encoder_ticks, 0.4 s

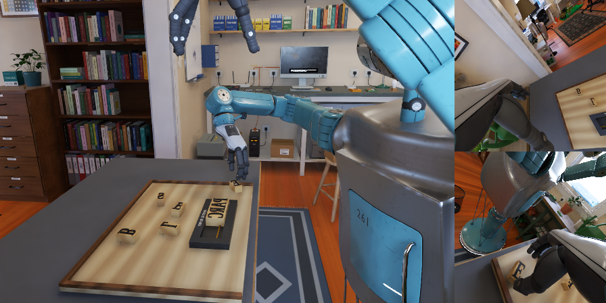R joints 105 102 -81 113 131 -94 -79, 324 -412 932, 0 0 -100, -9 100 0, 59, tips 15 10 124, 21 84 125, 4 83 125. L joints 149 -8 -63 51 79 -115 58, 471 -43 1283, 0 0 -100, -100 0 0, 96, tips 15 12 123, 21 -106 124, 4 -106 125. Torso joints 179. Base. Camera 606 476 1280, -26 -92 -29, -96 28 -1
3248,3210,1129,3339,3535,982,1146,59,15,10,124,21,84,125,4,83,125,3746,1959,1335,2630,2949,737,2713,96,15,12,123,21,-106,124,4,-106,125,179,0,0,2048

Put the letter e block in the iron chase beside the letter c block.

3222,3212,1096,3340,3515,1024,1108,59,15,10,124,21,84,125,4,83,125,3746,1959,1335,2631,2949,737,2713,96,15,12,123,21,-106,124,4,-106,125,179,0,0,2048
